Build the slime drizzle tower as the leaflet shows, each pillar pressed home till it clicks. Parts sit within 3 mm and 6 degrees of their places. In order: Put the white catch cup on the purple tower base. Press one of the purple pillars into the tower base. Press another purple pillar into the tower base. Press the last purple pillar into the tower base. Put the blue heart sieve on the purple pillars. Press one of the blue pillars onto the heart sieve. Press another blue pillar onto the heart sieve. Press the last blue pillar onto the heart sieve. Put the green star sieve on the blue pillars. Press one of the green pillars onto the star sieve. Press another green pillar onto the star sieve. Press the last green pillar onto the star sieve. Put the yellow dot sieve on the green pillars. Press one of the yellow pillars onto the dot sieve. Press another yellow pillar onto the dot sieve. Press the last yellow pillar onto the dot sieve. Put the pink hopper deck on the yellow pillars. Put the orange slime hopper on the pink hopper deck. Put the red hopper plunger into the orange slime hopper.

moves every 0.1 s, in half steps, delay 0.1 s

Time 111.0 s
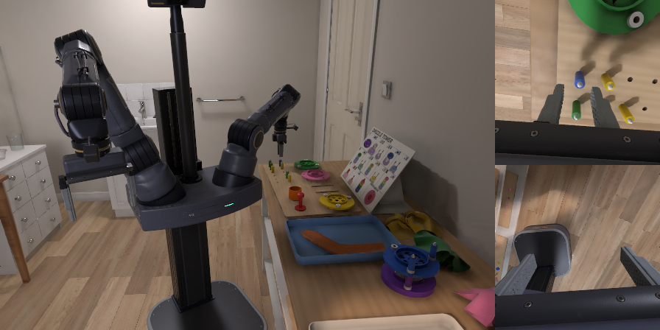C520 R421580402500600500413500450110e390499469 L542642682500600500510500401034e543551611

hold
hold
hold
L499502497
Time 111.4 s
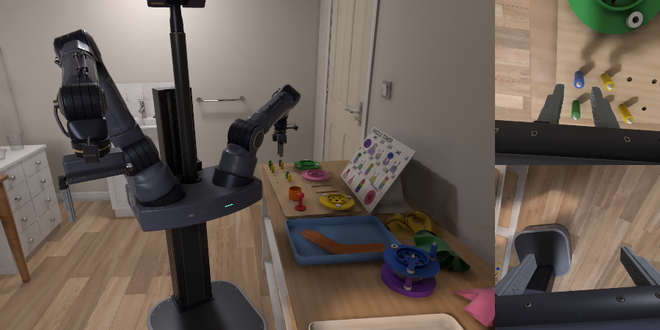C520 R421580402500600500413500450110e390499470 L542643682500600500511500401034e543552611

L500524496
L501548494
L501556494
L501548498
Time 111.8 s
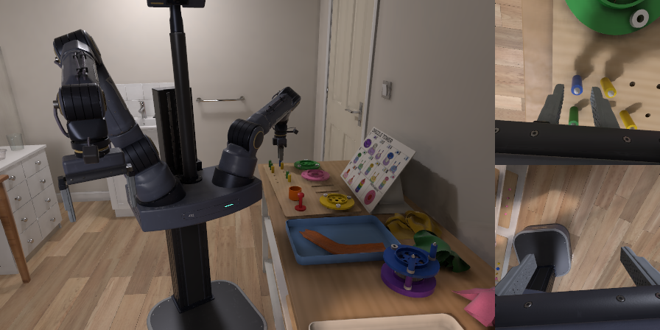C520 R421580402500600500413500450110e390499470 L543651681500600500510500401034e543556612

L500528500
hold
L498498499
L499498497500500500466
hold
